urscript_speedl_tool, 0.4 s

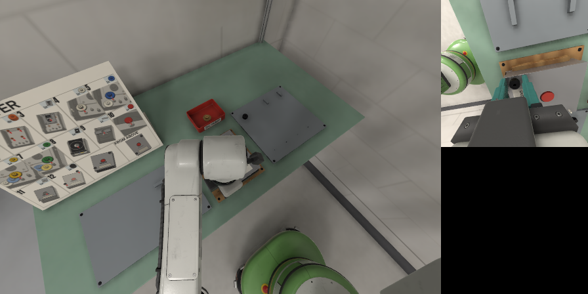R 6 483 108, -1 100 1, -55 -1 84, 33. Base. Head -34 64. Camera 542, 0 90 44, 100 0 0

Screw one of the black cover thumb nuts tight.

speedl(in_tool([-0.002, -0.001, 0.001, 0.00, 0.00, 0.00]), a=5)
rq_move(188)
set_base([0.000, 0.000, 0.000])
set_head([0.00, 0.00])
